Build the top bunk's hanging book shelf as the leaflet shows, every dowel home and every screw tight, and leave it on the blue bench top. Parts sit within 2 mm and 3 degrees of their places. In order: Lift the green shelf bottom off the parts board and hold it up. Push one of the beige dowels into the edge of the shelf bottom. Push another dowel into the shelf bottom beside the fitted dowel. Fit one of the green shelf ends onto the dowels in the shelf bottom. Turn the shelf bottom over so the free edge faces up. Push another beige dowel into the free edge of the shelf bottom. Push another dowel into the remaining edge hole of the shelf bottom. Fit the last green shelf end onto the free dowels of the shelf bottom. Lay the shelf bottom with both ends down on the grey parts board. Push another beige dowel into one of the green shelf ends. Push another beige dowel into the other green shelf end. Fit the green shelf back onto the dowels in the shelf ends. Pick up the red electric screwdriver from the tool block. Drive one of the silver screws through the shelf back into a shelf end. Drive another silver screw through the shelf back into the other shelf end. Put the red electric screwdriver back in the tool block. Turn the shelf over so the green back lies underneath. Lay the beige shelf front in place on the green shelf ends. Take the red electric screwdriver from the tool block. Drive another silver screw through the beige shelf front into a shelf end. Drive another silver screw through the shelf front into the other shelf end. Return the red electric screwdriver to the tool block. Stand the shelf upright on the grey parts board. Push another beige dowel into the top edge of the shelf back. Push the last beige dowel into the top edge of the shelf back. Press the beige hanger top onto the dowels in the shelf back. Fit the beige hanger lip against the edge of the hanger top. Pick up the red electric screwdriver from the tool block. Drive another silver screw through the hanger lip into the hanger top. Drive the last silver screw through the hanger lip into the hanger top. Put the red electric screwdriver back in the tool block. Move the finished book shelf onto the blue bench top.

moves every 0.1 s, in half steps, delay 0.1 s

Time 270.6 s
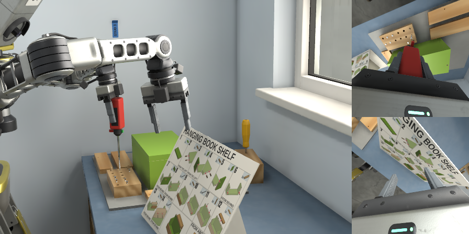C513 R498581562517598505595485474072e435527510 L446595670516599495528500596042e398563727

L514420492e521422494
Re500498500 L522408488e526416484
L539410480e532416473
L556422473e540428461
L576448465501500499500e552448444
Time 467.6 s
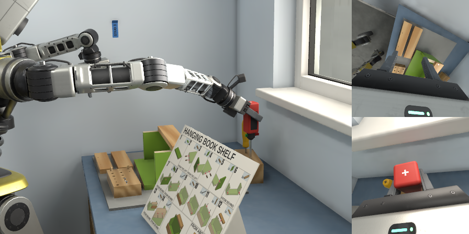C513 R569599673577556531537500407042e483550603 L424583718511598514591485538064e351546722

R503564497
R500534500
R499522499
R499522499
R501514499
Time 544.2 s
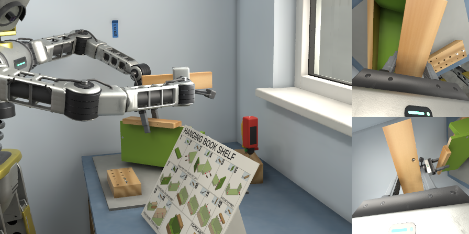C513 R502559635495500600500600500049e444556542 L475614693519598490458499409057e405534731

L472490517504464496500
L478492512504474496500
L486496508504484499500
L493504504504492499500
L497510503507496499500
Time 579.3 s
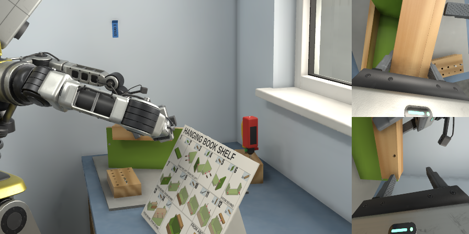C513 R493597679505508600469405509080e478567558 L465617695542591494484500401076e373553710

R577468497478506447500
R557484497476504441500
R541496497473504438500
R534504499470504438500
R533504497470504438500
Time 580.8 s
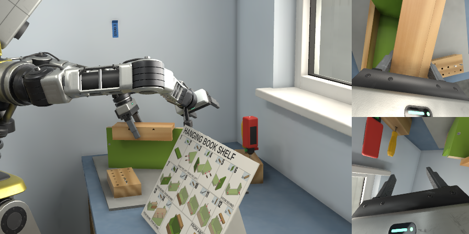C513 R527593676550545574419553523080e482544571 L465617695542591494484500401076e373553710

R530504494449490457500e503494524
R530502494448488455500e503494527
R531502496448488455500e503500527
R531502496448488458500e503502530
R530502494445486461500e503498536
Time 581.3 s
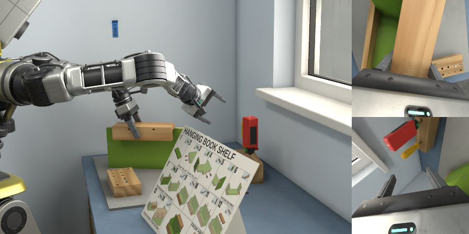C513 R536593675564553556447583483080e483543578 L465617695542591494484500401076e373553710

R530500494443482465500e501494534
R530502494442482472500e500492535
R529502493439482478500e498492537
R527502494437480479500e498494542
R529502493437480479500e497492547
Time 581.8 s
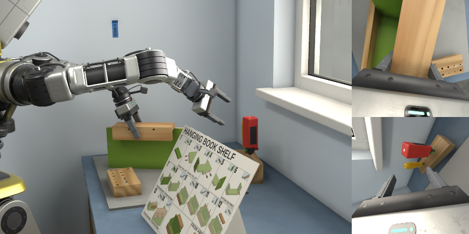C513 R544594673572560536476570433080e483541588 L465617695542591494484500401076e373553710

R530502491436482480500e495500545
R529500493437482482500
R529500493440482482500
R527496494444482481500e494508541
R523500495453484484500e496514534
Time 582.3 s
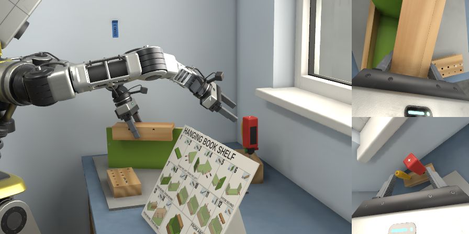C513 R552594671578561514499523403080e481541600 L465617695542591494484500401076e373553710

R521510497465490489500
R523524498480494494500
R518530499492498497500
hold
R501504501500500500500
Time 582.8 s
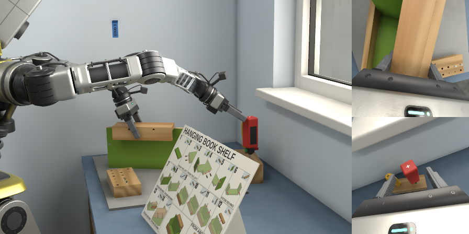C513 R557599670582557505507500400080e481545606 L465617695542591494484500401076e373553710

hold
R500500500
hold
hold
hold
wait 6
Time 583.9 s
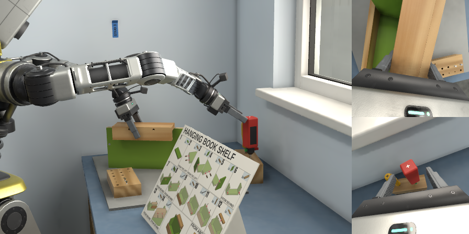C513 R557598670582557506507500400080e481545606 L465617695542591494484500401076e373553710

hold
hold
hold
hold
hold
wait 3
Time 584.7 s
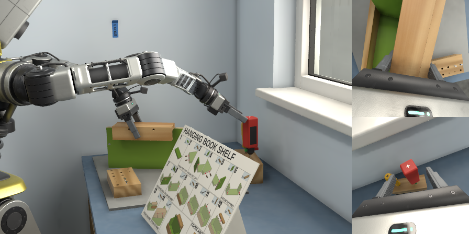C513 R557598670582557506507500400080e481545606 L465617695542591494484500401076e373553710

hold
hold
hold
hold
hold
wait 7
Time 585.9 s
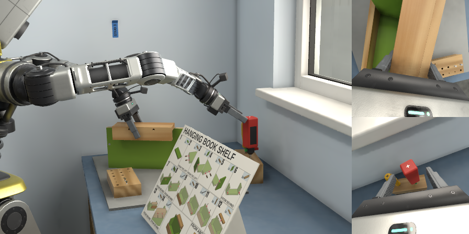C513 R557598670582557506507500400080e481545606 L465617695542591494484500401076e373553710

hold
hold
hold
hold
hold
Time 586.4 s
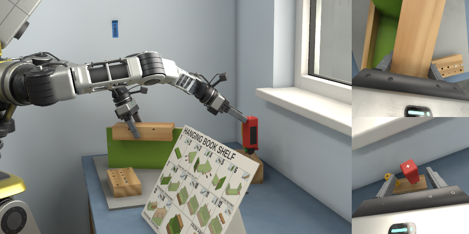C513 R557598670582557506507500400080e481545606 L465617695542591494484500401076e373553710

hold
hold
hold
hold
hold
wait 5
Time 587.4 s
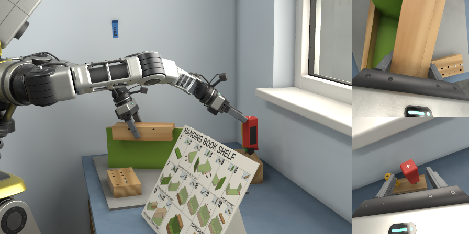C513 R557598670582557506507500400080e481545606 L465617695542591494484500401076e373553710

hold
hold
hold
hold
hold
hold
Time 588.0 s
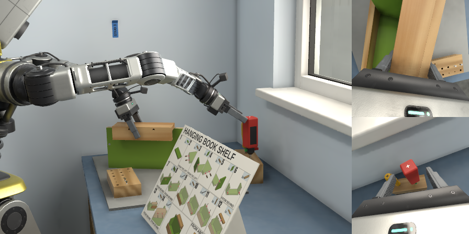C513 R557598670582557506507500400080e481545606 L465617695542591494484500401076e373553710

hold
hold
hold
hold
hold
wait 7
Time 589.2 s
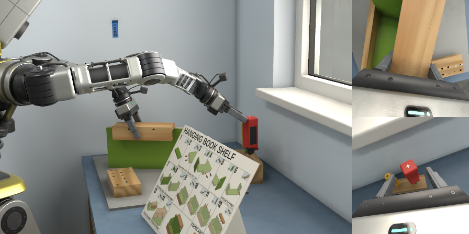C513 R557598670582557506507500400080e481545606 L465617695542591494484500401076e373553710

hold
hold
hold
hold
hold
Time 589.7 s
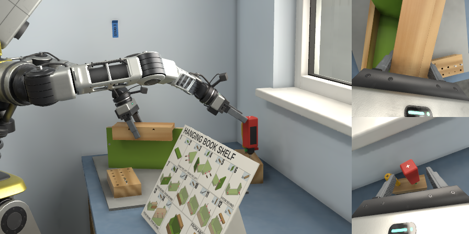C513 R557598670582557506507500400080e481545606 L465617695542591494484500401076e373553710

hold
R507512502
R513526505
R514534506497500500500
R514532506
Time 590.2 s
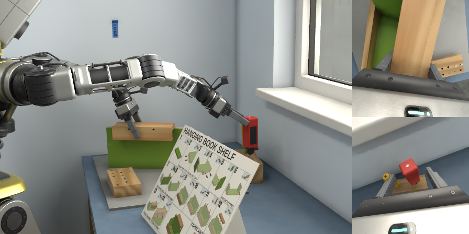C513 R559603671582558505507499400080e480549609 L465617695542591494484500401076e373553710

R518530502
R524526502
R527524503
R530522503
R531520501
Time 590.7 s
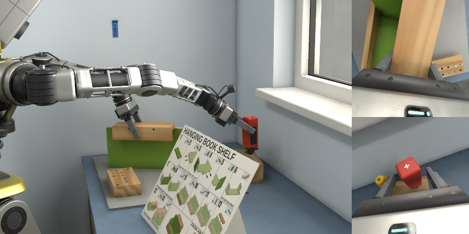C513 R566610672582558505507499400080e477557616 L465617695542591494484500401076e373553710

R527518503
R515512502
hold
hold
hold
